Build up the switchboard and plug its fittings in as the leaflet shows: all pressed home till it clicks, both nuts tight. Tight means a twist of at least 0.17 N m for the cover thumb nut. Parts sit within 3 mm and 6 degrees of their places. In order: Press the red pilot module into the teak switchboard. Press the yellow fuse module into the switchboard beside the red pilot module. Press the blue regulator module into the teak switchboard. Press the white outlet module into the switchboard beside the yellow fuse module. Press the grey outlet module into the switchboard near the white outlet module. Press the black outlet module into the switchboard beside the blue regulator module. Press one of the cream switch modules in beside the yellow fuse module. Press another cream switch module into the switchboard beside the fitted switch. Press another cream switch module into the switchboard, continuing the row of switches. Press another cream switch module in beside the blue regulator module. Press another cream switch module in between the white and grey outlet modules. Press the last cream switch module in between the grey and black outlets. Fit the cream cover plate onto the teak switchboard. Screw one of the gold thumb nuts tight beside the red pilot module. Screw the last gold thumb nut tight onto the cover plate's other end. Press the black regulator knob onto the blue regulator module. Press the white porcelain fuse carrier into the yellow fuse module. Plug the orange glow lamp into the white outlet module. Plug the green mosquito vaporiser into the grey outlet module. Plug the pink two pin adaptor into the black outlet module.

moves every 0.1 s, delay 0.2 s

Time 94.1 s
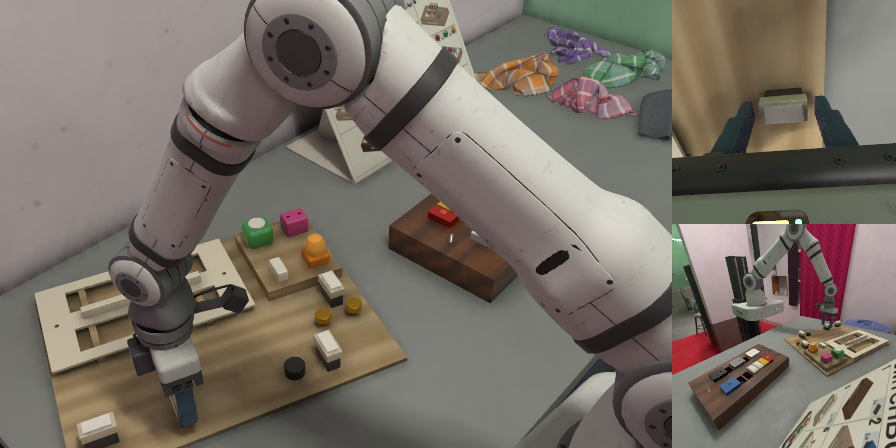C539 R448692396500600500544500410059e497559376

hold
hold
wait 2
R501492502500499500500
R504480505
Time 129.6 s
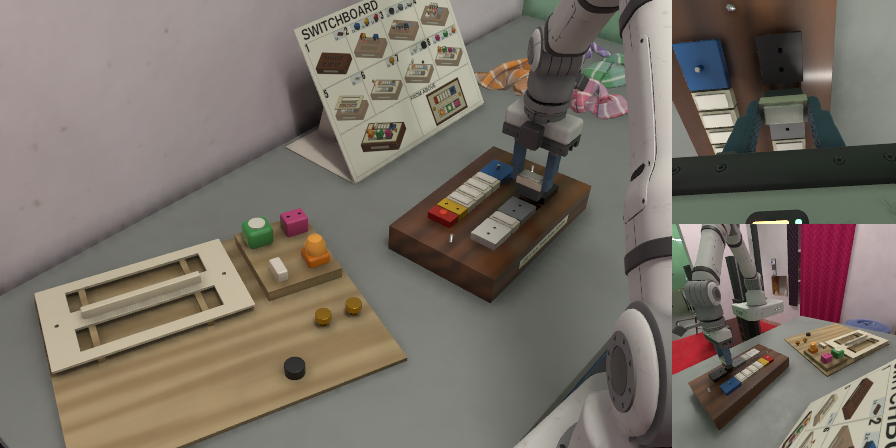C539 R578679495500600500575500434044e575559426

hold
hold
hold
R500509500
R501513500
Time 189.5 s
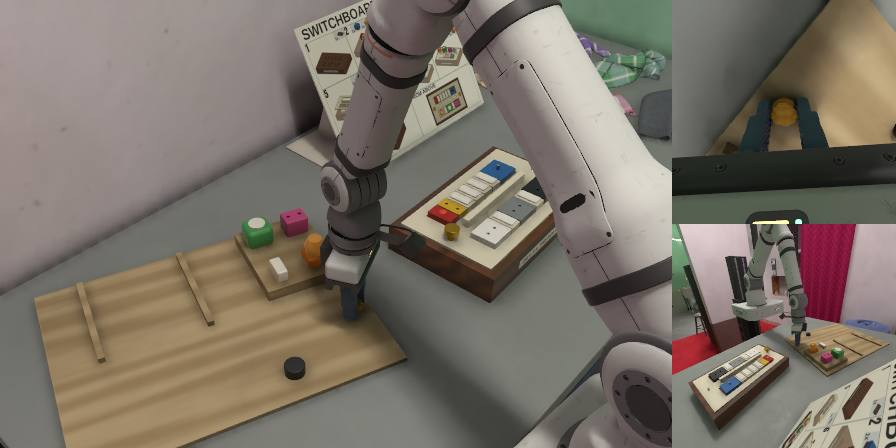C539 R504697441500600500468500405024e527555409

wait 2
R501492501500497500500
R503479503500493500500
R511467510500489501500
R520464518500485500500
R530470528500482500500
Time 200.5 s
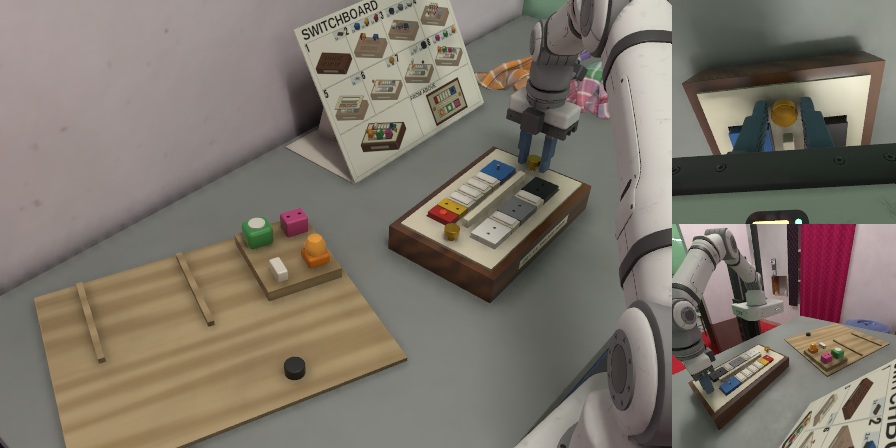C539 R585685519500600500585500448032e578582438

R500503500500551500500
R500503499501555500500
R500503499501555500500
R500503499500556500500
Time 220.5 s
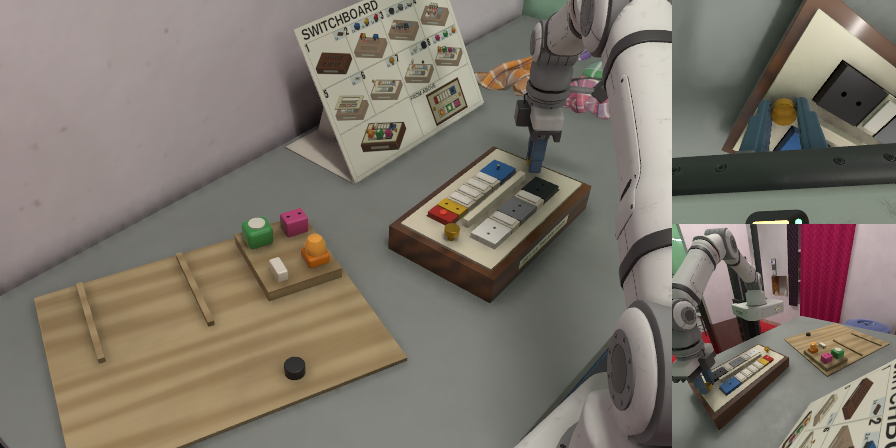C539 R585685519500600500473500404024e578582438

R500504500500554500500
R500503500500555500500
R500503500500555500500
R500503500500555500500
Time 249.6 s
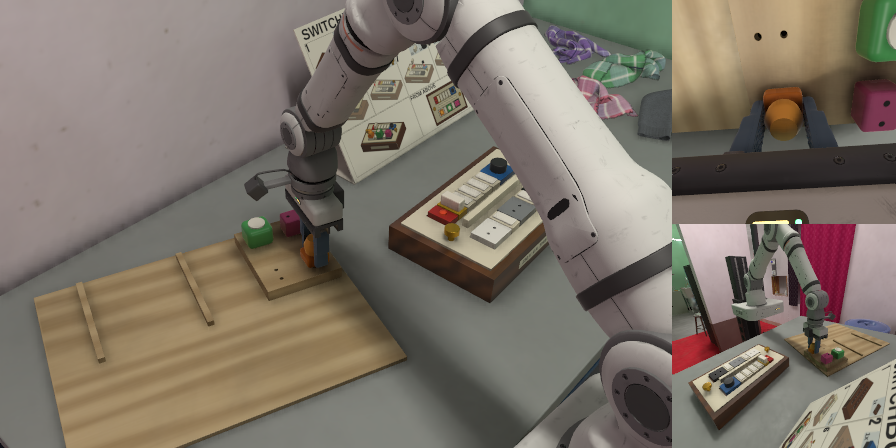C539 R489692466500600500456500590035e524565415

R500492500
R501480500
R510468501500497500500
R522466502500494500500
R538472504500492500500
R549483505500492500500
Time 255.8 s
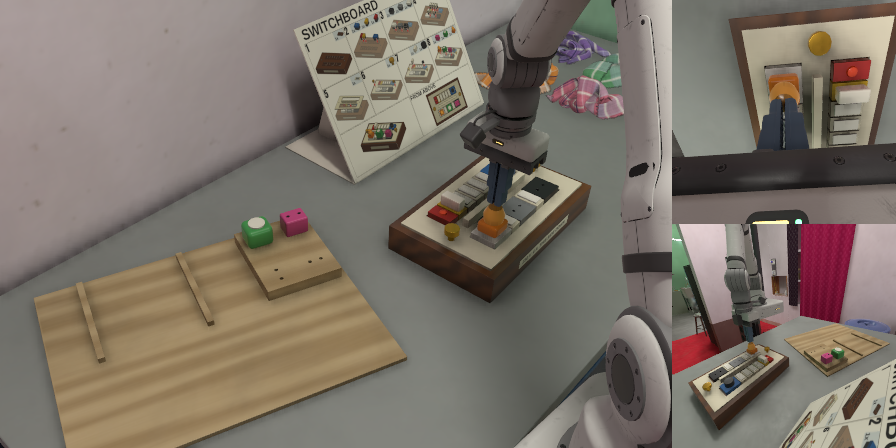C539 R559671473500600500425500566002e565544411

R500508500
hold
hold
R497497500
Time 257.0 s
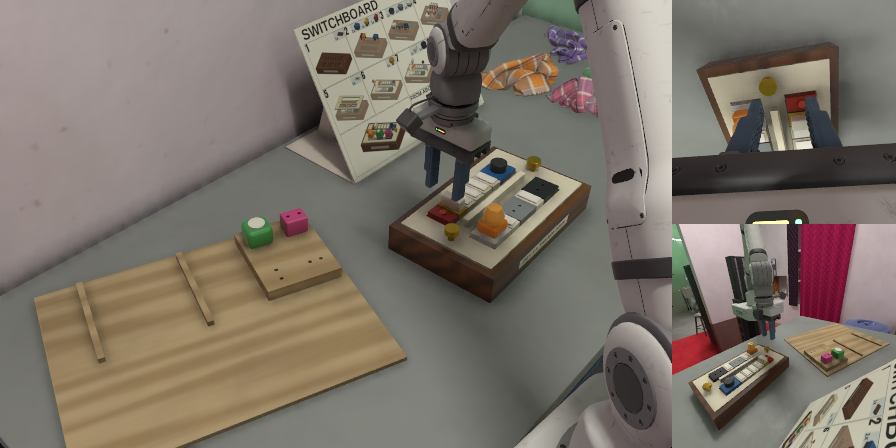C539 R536666474501600500430501572045e555544410

R446509504500505501500
R446509504500505501500
R445508502500506500500
R444508503500506500500
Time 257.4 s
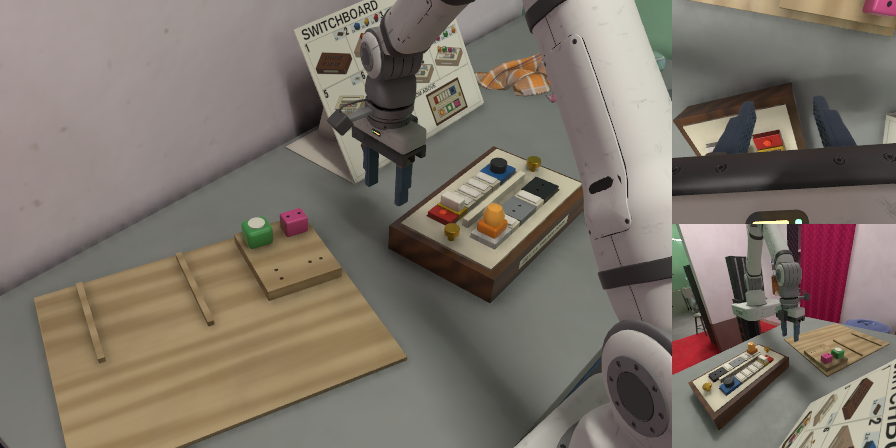C539 R511669476500600499437501578057e541551412

R444508504500505500500
R445509504500505501500
R446509503501506501500
R448513502501506501500
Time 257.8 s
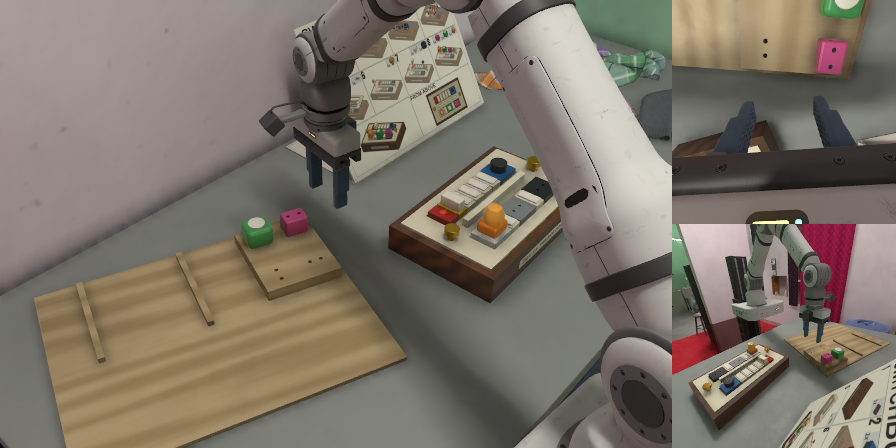C539 R489670477501600499443501582057e529559414

R452517502500505500500
R461523502500504500500
R472525502500503501500
R485524500500502501500
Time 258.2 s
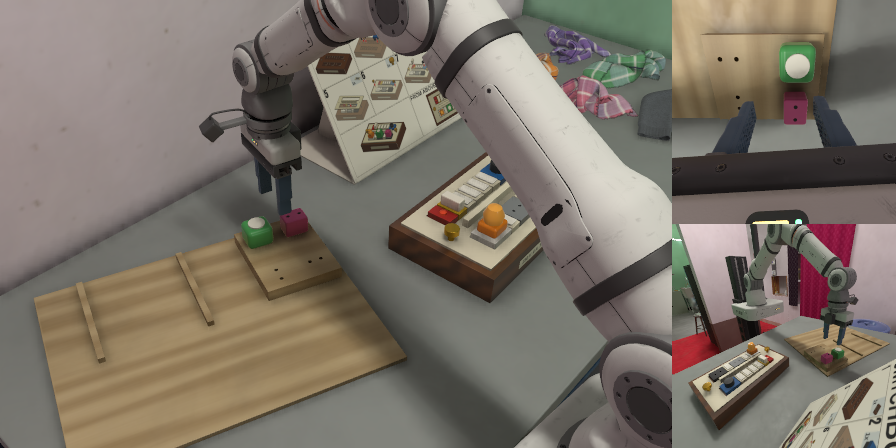C539 R469676478501600499450501586057e518570415

R493519500
R498512500
R500507500
hold
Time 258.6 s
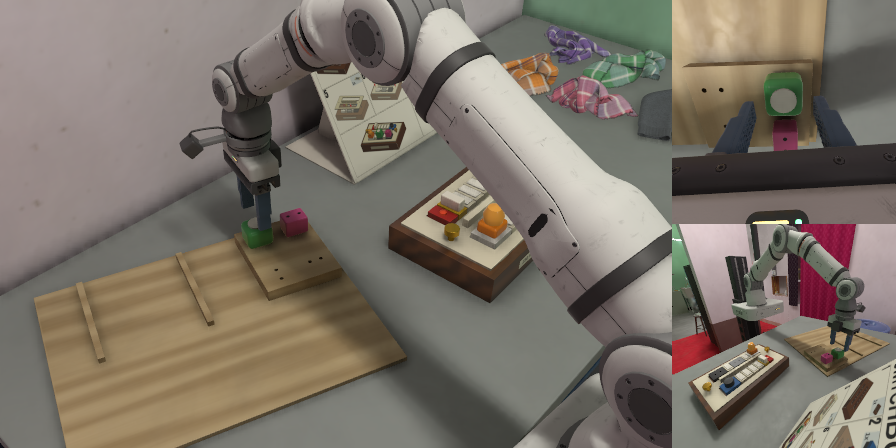C539 R465682478500600499451501587057e515576416

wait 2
R500514500501503500500
R500524500501506500500
R500528499
R500522500
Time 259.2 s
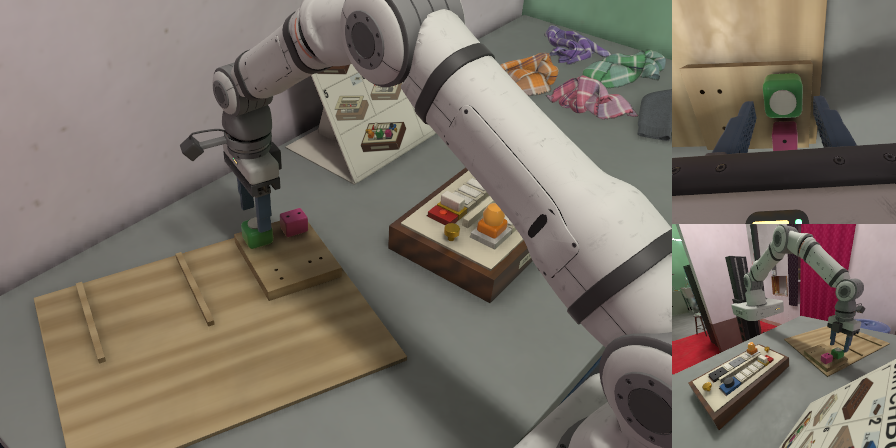C539 R465683478500600500452500588057e514577417

R500514499
R500507500
hold
R501503500500500500473
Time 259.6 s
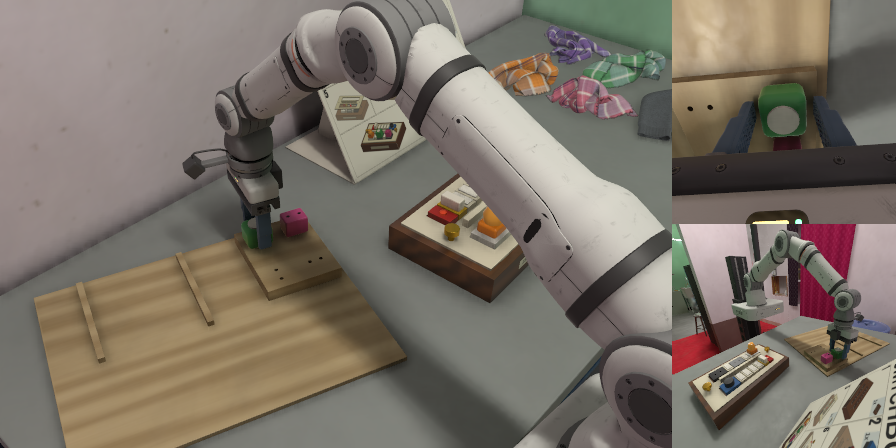C539 R465691478500600500456500590057e513581418

hold
hold
R500504500
hold
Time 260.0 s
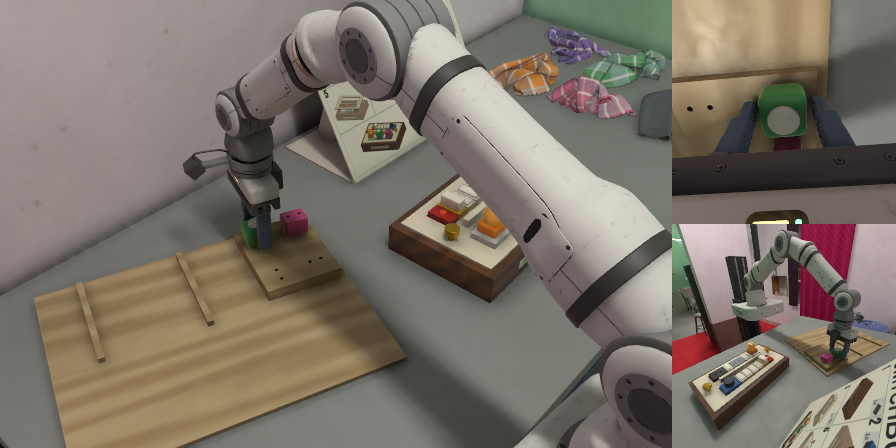C539 R465691478500600500456500590051e513581418

hold
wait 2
R500493499
R501480499
R505464500500498500500
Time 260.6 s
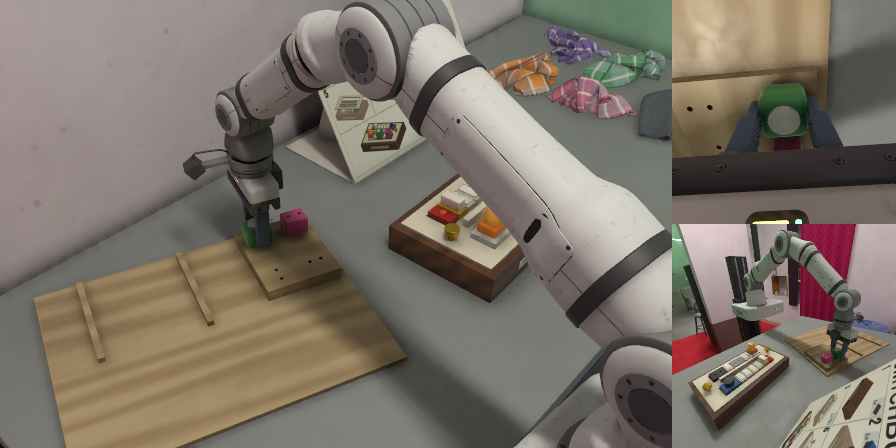C539 R465690478500600500456500590041e513580418

R511456501500496500500
R523455502500495500500
R535462502499495500500
R547476502499495500500
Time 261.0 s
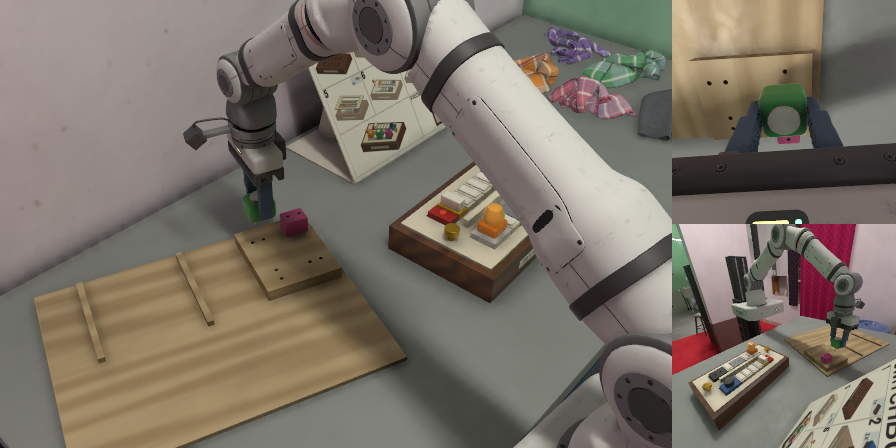C539 R469673479500600500452500588041e519568414

R554489504500495500500
R558499505500494499500
R559503506500494499500
R559505505500494499500
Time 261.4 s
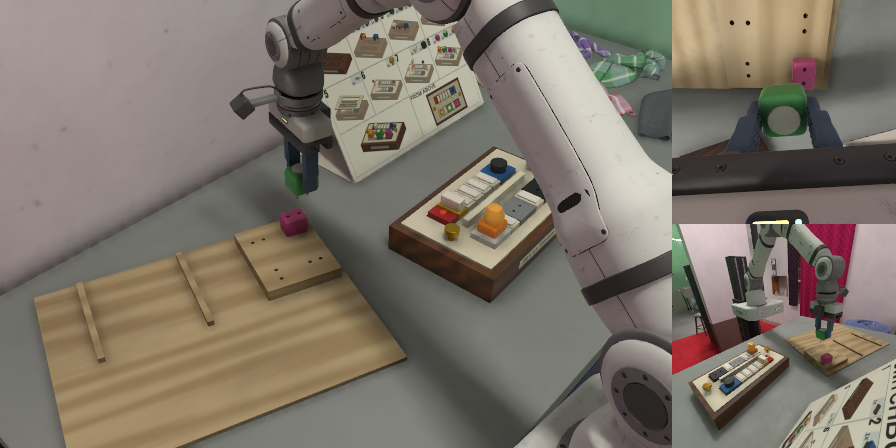C539 R487665480499600500446500584041e528559413

R559504504500495500500
R559502504500495500500
R559502506500495500500
R558503506500495499500
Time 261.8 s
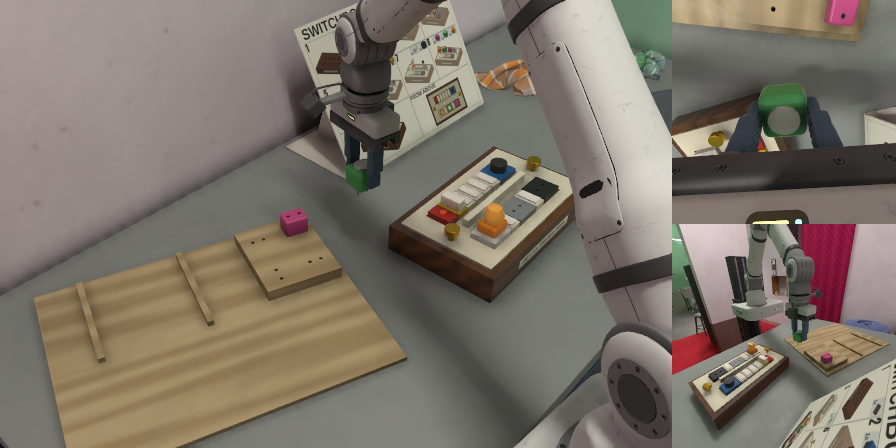C539 R514665482500600500439500579041e543551413

R557503505500495499500
R557503504500494499500
R557504504500494500500
R557506504500495500500
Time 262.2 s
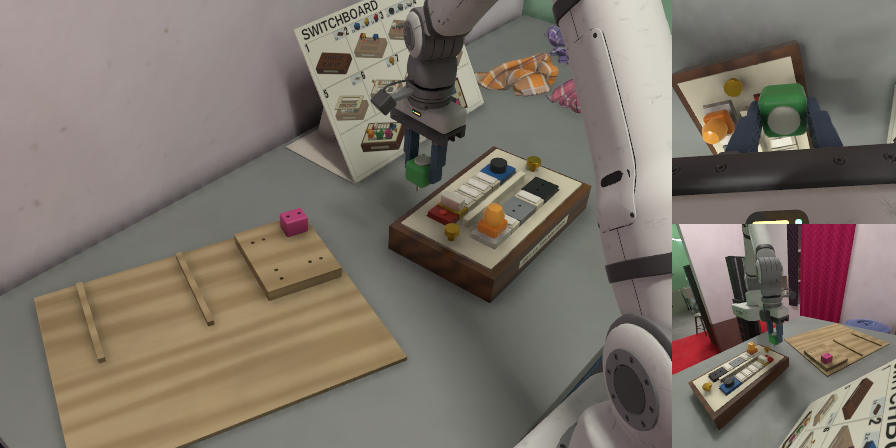C539 R534665484500600500434500575041e551549414

R557508505500495500500
R555513506500495499500
R551518505500495499500
R539524503500496499500
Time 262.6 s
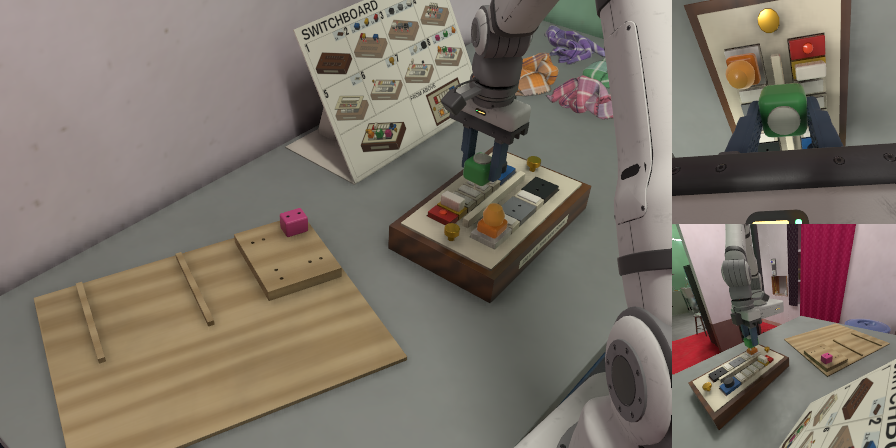C539 R557666486499600500428500570041e563548415

R526526501500497500500
R513524500
R505518501
R501512500
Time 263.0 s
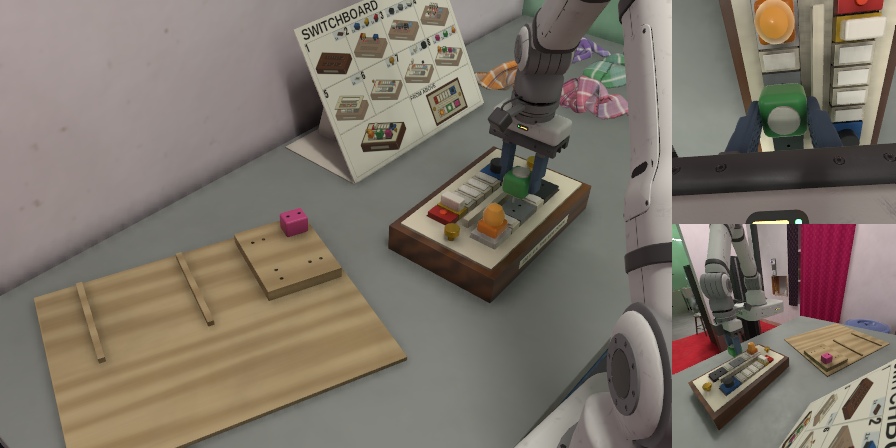C539 R572674487500600500425500566041e571552419

hold
hold
R500503500
hold
hold
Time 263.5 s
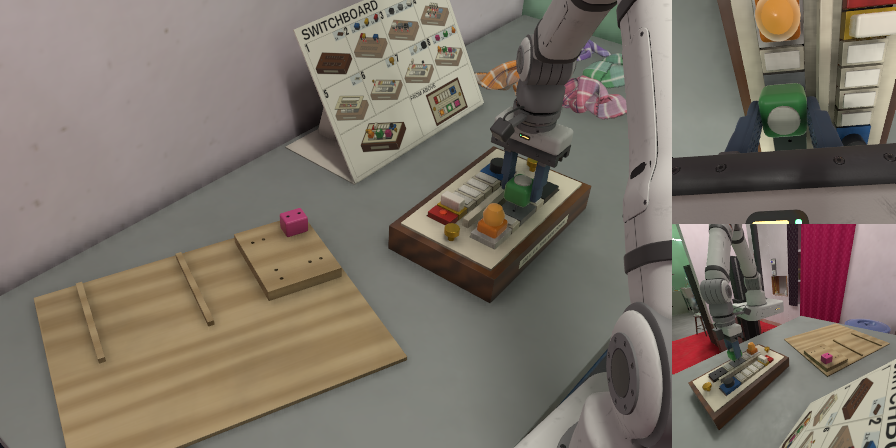C539 R572677487500600500425500566041e572554421

R500503501
R499505502
R499509502
R500510501
R500508500
hold
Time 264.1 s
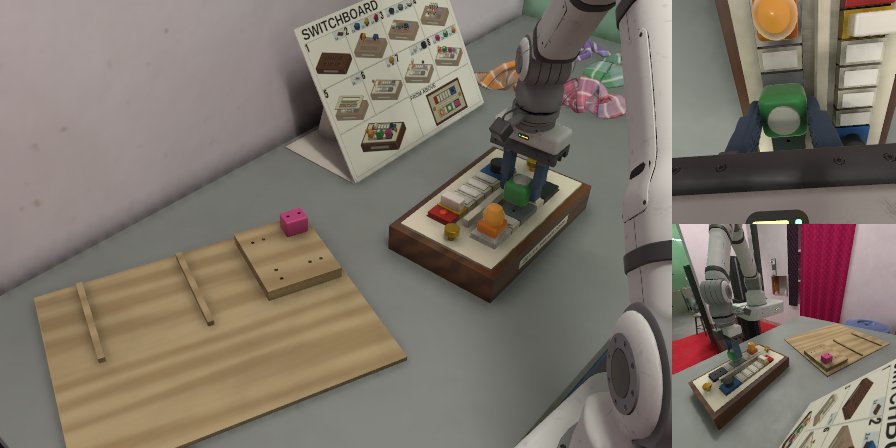C539 R572678488500600500425500566041e572555422

hold
hold
R500507500
R500510500
R500510500
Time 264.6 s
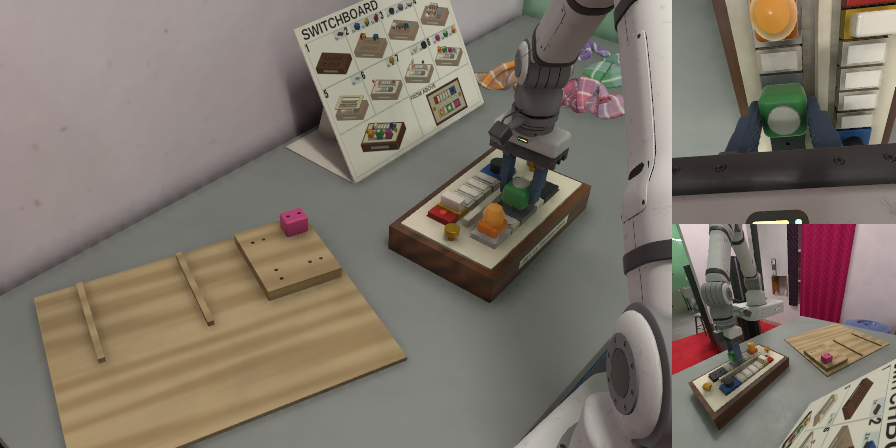C539 R572679488500600500425500566041e572555423

R500508500
hold
R500505500500500500514
R500504500500500500509
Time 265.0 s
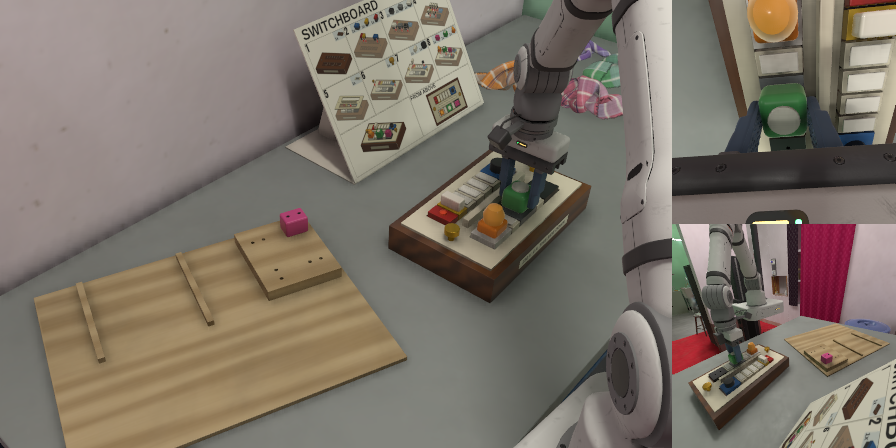C539 R572681488500600500425500566041e572556424

hold
R500504500
R500502500
R500493500
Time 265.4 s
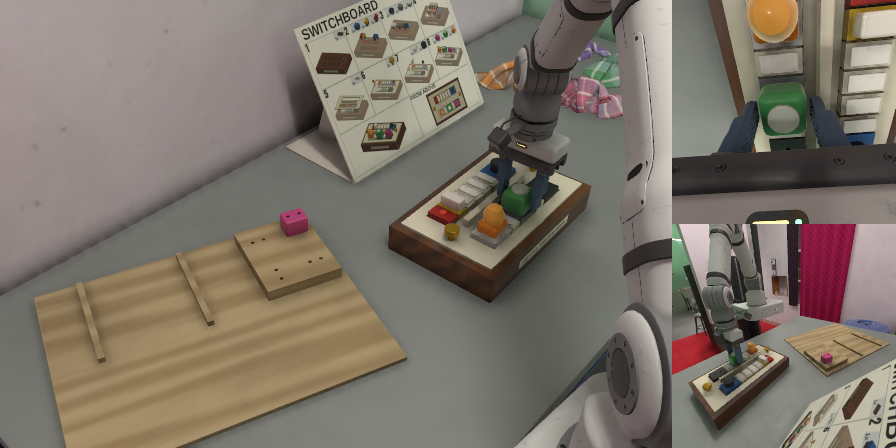C539 R572681488500600500425500566050e572557424

R499484500
R499483500
R500489500
R501496500
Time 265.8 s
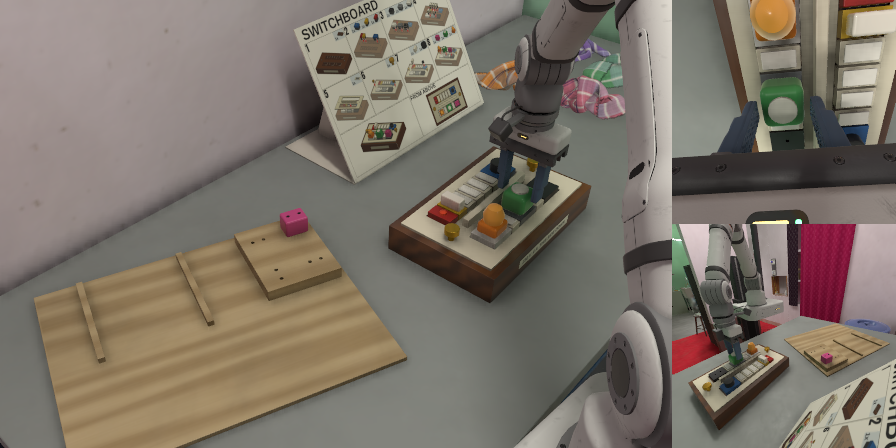C539 R572675488500600500425500566050e571553421

hold
hold
R500504500500500500462
hold
hold
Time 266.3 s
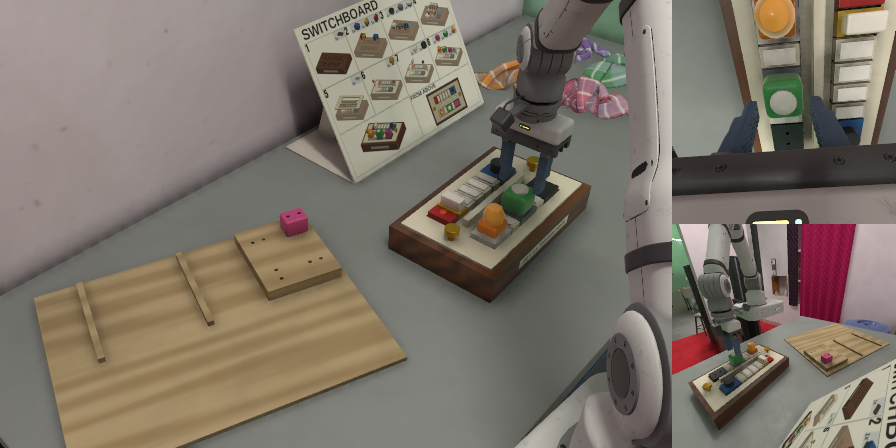C539 R572673488500600500425500566050e572552420

hold
hold
hold
hold
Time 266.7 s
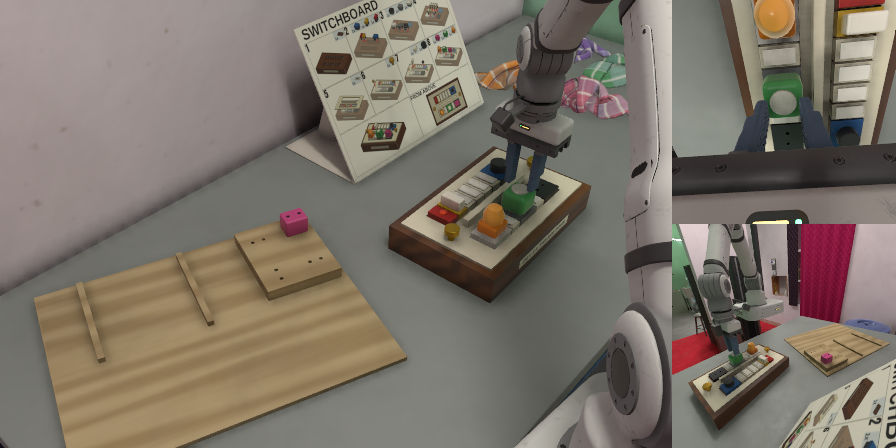C539 R572673488500600500425500566025e572552420

hold
R500504500
R500507500
R499509500
R500511500
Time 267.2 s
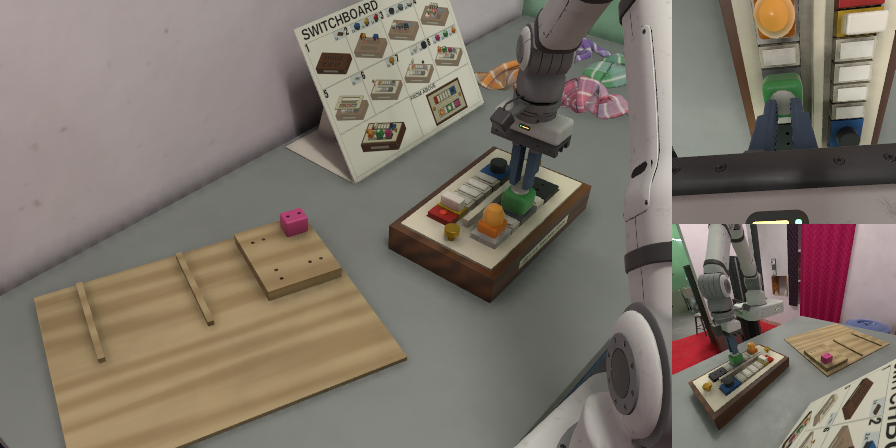C539 R572673488500600500425500566012e572552420

R500509500
R501508500
R500507500
hold
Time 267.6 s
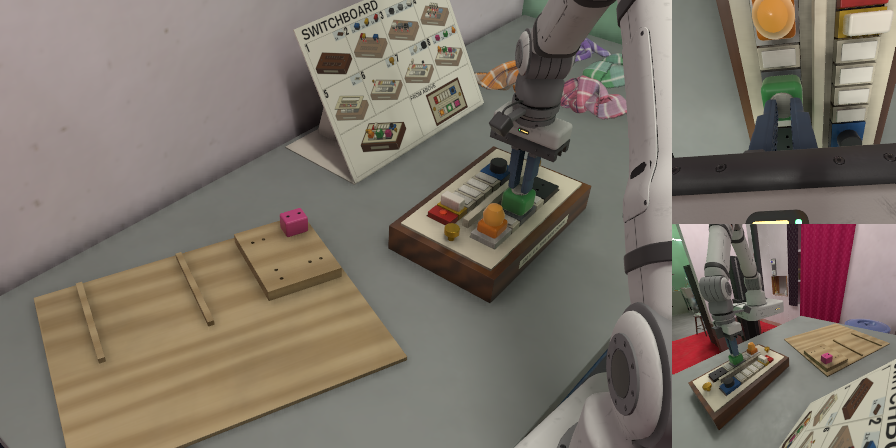C539 R572675488500600500425500566012e572553421

hold
R499497499
R494488499500501500534
R479483500500503500500
R462487500500505500500
R450494500500506500500
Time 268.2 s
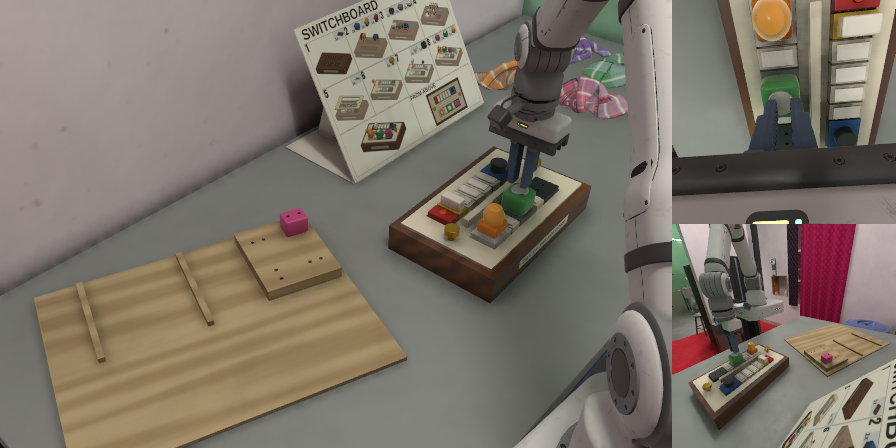C539 R569670488500600500426500567012e570551419

R447500499500506500500
R446505498500507500500
R445508498500507500500
R444510498500507500500
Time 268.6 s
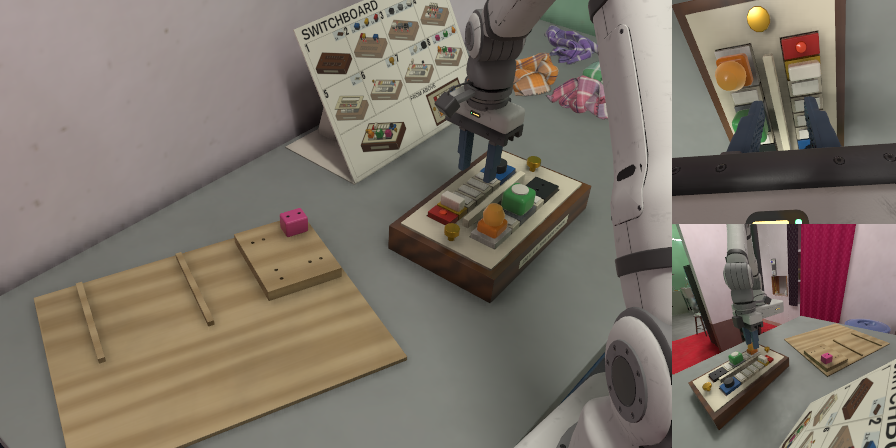C539 R548668488500600500432500574046e559550417

R446509498500506501500
R446509498500506501500
R446509498500507500500
R445509497500507500500
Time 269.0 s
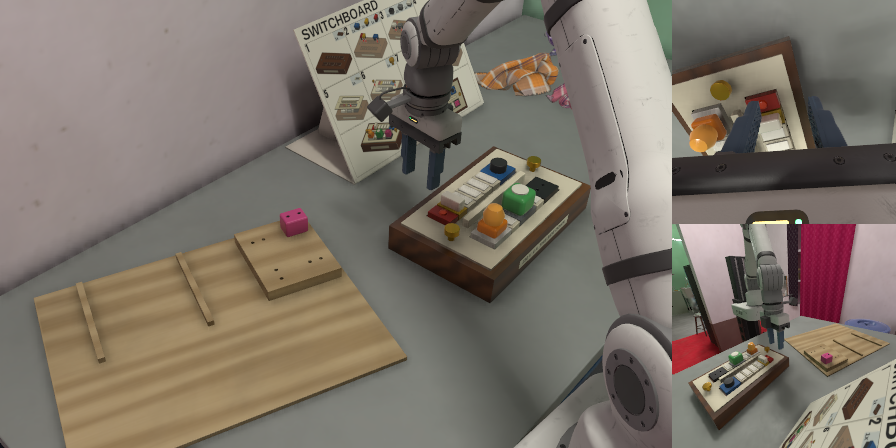C539 R528670487500600500438500579046e551553418

R445510497500507501500
R446510498500506501500
R447511500500506500500
R450514500500506500500
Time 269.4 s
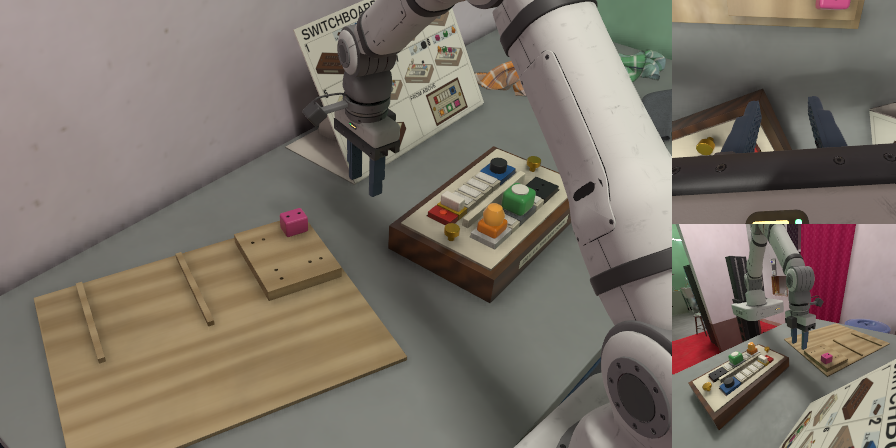C539 R503672486500600500447500585046e536560418

R454517499500506501500
R463521498500506501500
R473523499
R484523499501502500500
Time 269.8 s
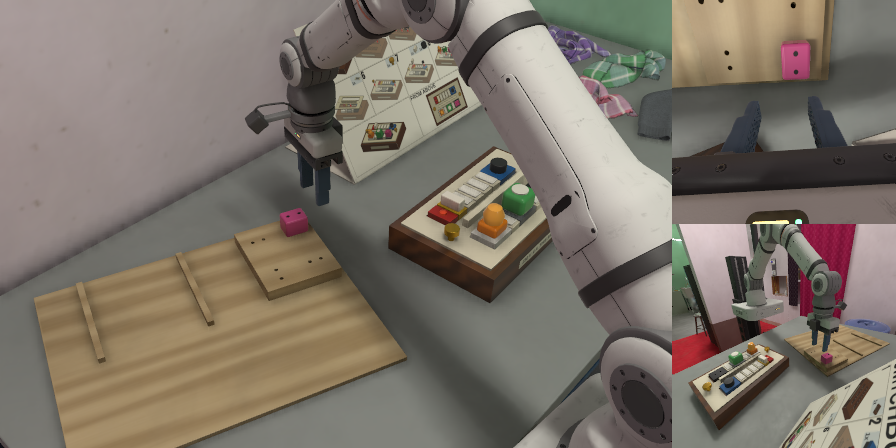C539 R485677485500600499455501589046e526569419

R492519499
R496512500
R499507500
hold
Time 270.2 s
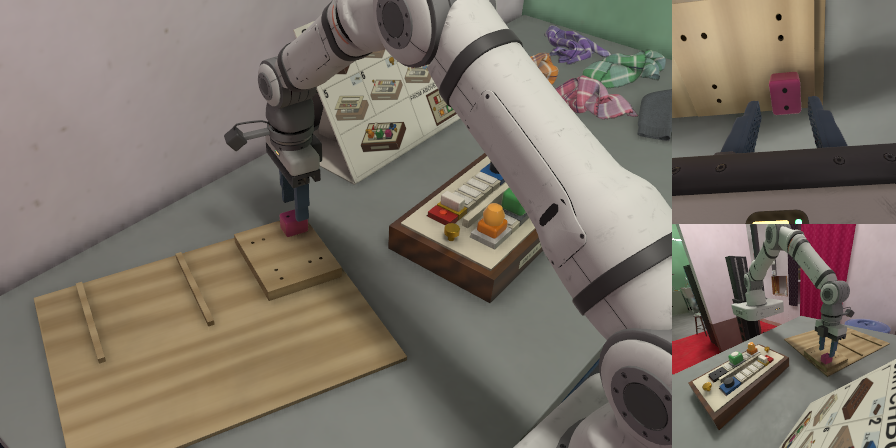C539 R480684485501600500457500590046e522574420

hold
hold
R499513500
R498521499
R498525499
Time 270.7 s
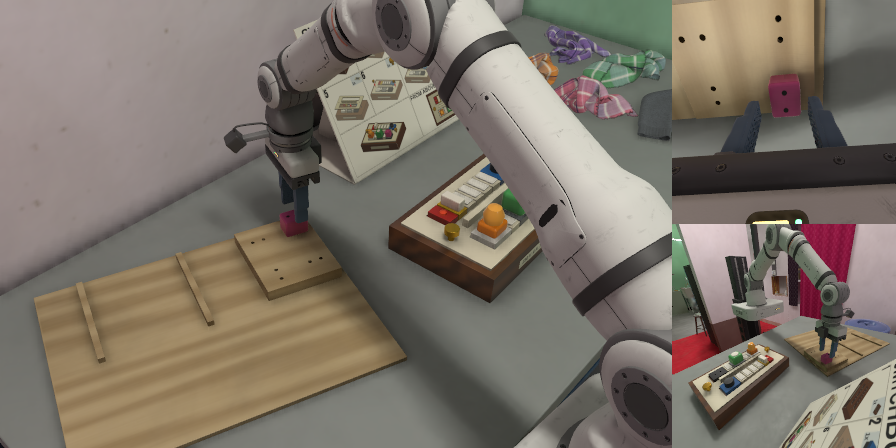C539 R480684485500600500456500590046e522574421

R499521500
R500514500
hold
hold
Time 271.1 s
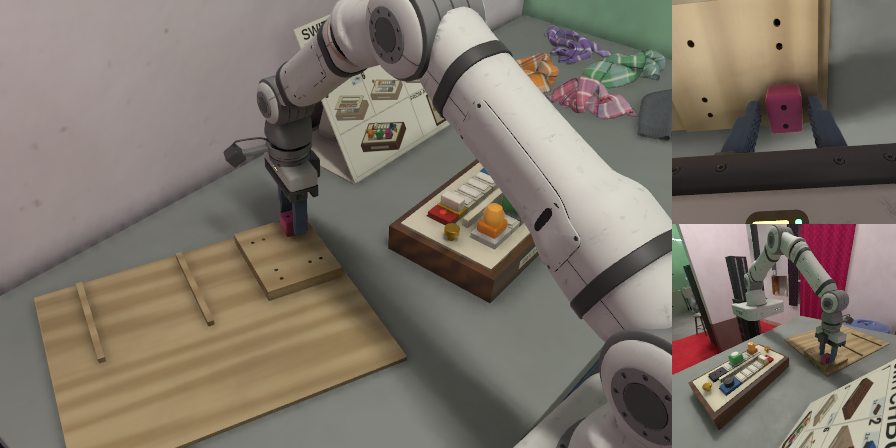C539 R479691485500600500456500590046e521579422

R500503500500500500473
hold
hold
hold
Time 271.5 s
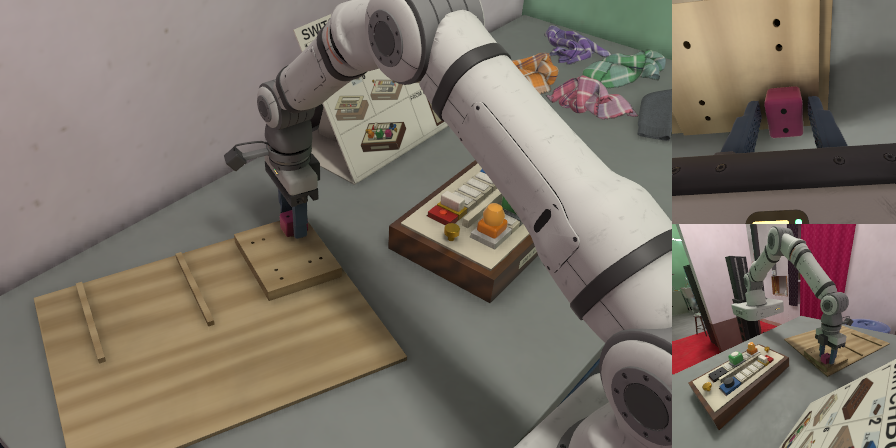C539 R479692485500600500456500590038e521579422

hold
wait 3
R501493500
R502481500500499500500
R505467501500498500500
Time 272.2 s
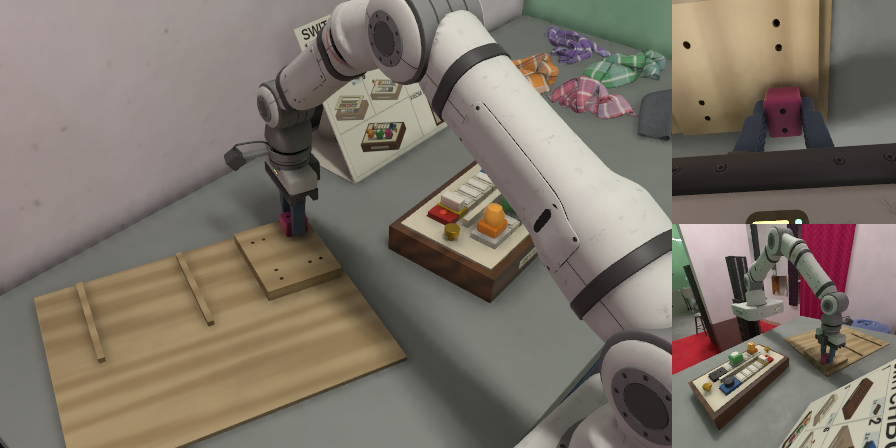C539 R479692485500600500456500590031e521579422

R511460502499496500500
R523462504499495500500
R536469505500495500500
R548481506500495500500
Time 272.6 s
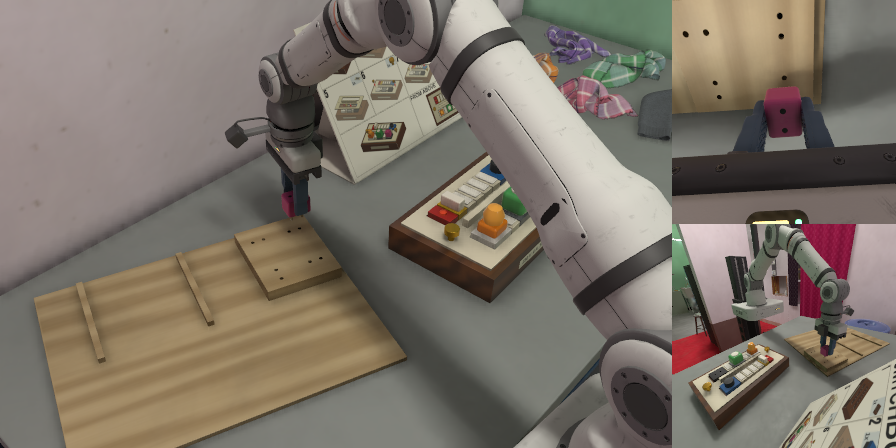C539 R481679485500600500454500589031e524571420

R554490507500494500500
R557498509500494500500
R556500510500495500500
R556503510500495499500
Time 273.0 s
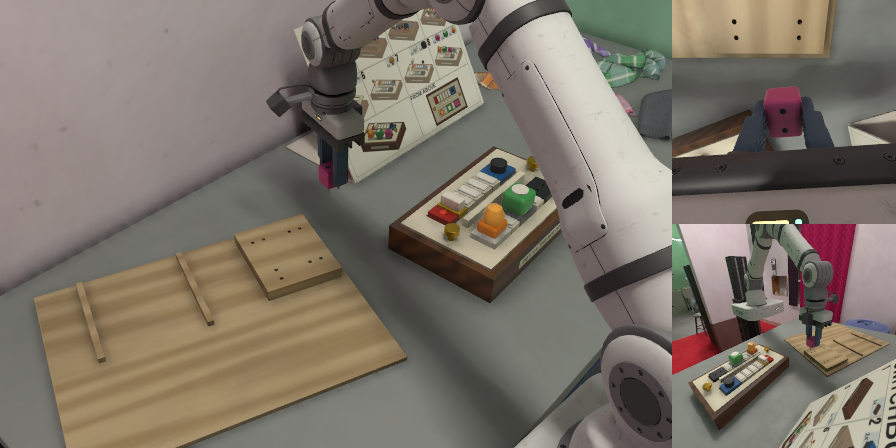C539 R499669488500600500447500585031e534561418

R556504509500494499500
R556505509500494499500
R556504509500495500500
R556504509500495500500
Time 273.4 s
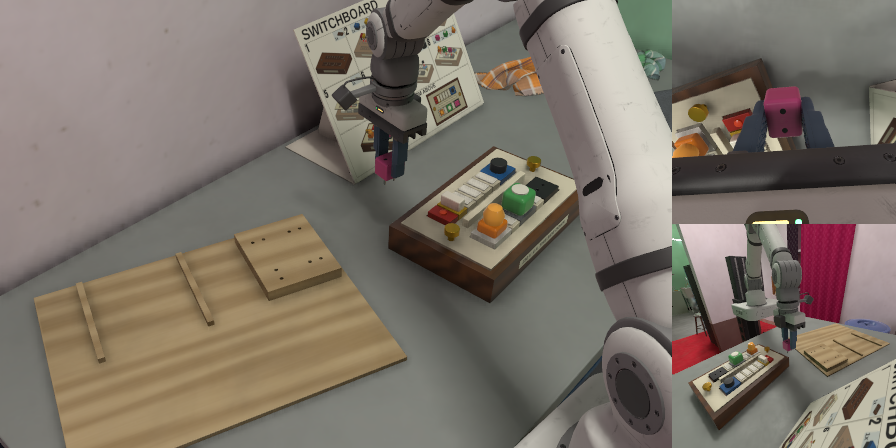C539 R524668492500600500440500580031e549556420

R556504508500495500500
R556504508500494499500
R555504509500494499500
R556505509500495500500
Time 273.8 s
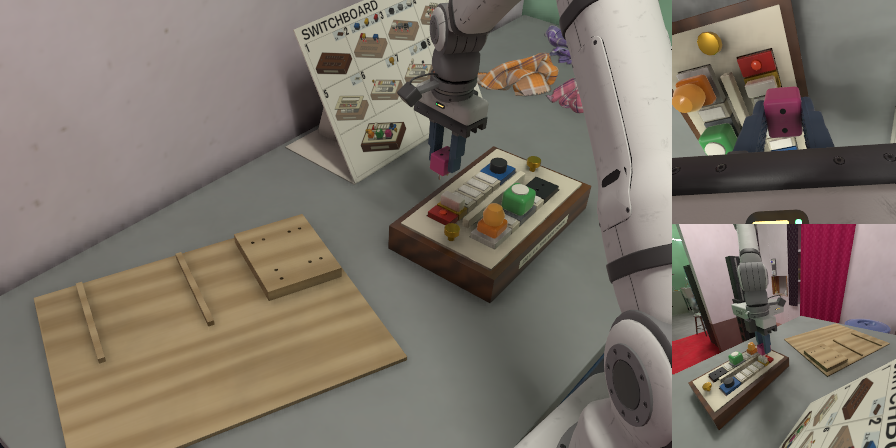C539 R547668496500600500434500575031e560556422

R556506508500495500500
R554508507500495500500
R548511507500495499500
R538517507500496499500
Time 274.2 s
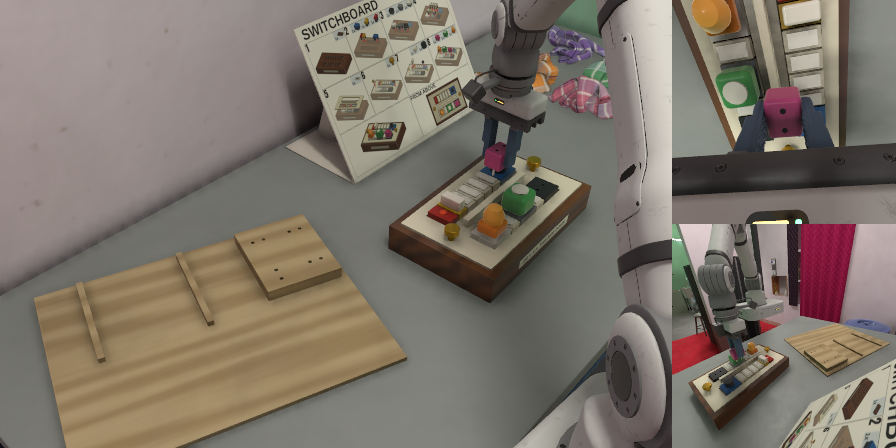C539 R567669499500600500429500570031e569557424

R528521506500497499500
R516521503
R507518501
R502511500
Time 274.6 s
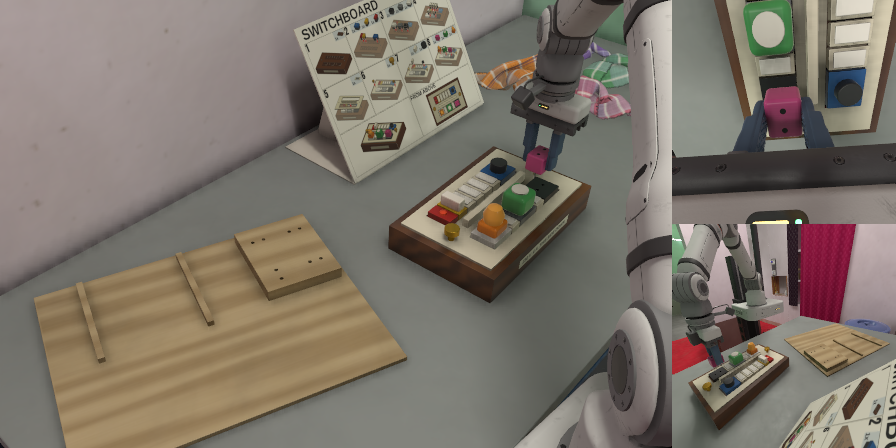C539 R584674502500600499425501566031e578563428

hold
hold
hold
hold
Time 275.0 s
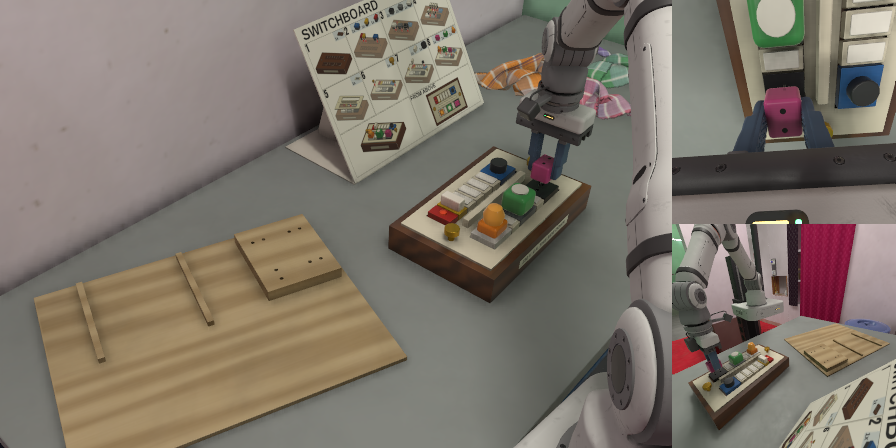C539 R585677502501600500425501566031e578564429

R499505500
R498507500501500501500
R498510500
R499512499
R499510499
hold
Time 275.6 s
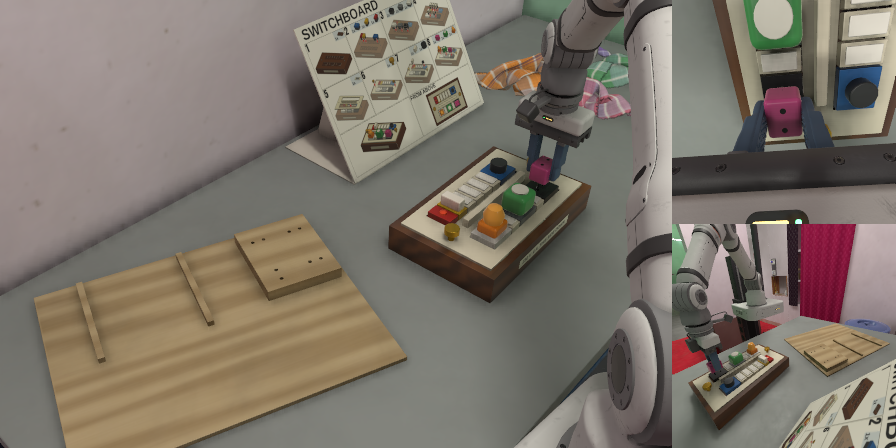C539 R584678502500600501425499566031e578564429

hold
R499508500500499500500
R499511500500499499500
R499516500
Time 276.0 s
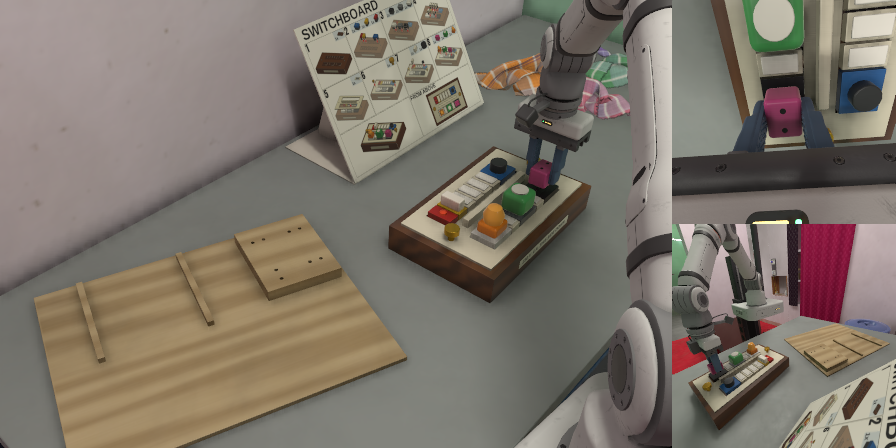C539 R584680502500600501425500566031e578565429

R499519500
R499517500
R499517501
hold
